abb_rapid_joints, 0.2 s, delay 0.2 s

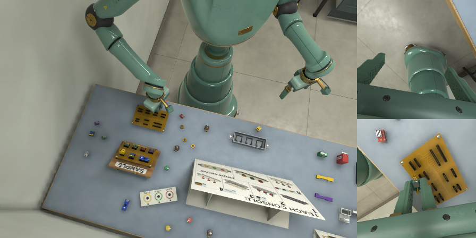R joints -30 50 -11 110 59 -79 17, 186 -387 896, 0 0 -100, 49 -87 0, 15. L joints 7 -2 -10 94 43 -126 54, 372 176 941, 0 0 -100, 0 -100 0, 110. Torso joints 549. Base. Camera 616 -485 1896, -32 15 -94, 41 91 0
T_ROB_R: MoveAbsJ [-29.9,49.6,-10.5,110.4,59.0,-79.0,17.1], vmax, fine, tool0;
T_ROB_R: g_MoveTo 14.9;
T_ROB_L: MoveAbsJ [7.1,-2.0,-9.8,94.4,43.4,-125.8,54.1], vmax, fine, tool0;
T_ROB_L: g_MoveTo 110.0;
Set_torso [549.2];
Set_base [0.0,0.0,0.0];

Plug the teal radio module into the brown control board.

T_ROB_R: MoveAbsJ [-38.3,57.0,-9.0,104.5,59.1,-62.6,-6.6], vmax, fine, tool0;
T_ROB_R: g_MoveTo 8.0;
